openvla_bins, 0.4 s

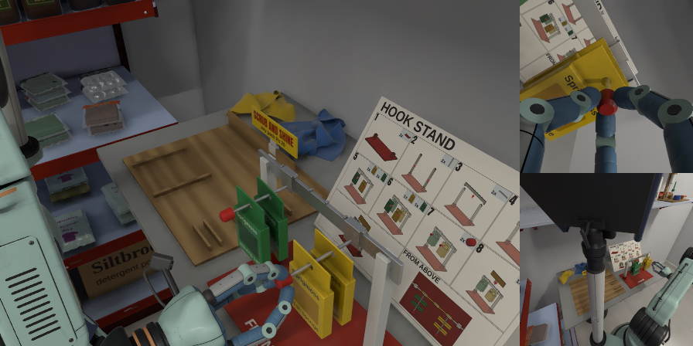R 21 139 581, 85 -36 39, 42 1 -91, 13, tips 0 -14 148, 13 8 148, -12 6 148. Base. Camera 672, -4 -82 -58

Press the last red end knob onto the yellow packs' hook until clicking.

131 125 129 128 128 128 0 128 128 128 128 128 128 128 128 128 128 128 128
